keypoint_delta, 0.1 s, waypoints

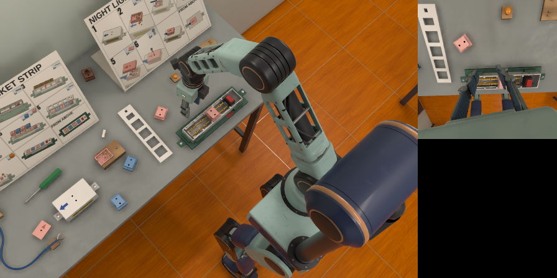R 23 1385 661, 0 100 0, 56 0 83, 50. Base. Camera 1467, 5 93 37, 100 -6 0

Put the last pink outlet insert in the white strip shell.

R427500501515500494487499509 B500500500
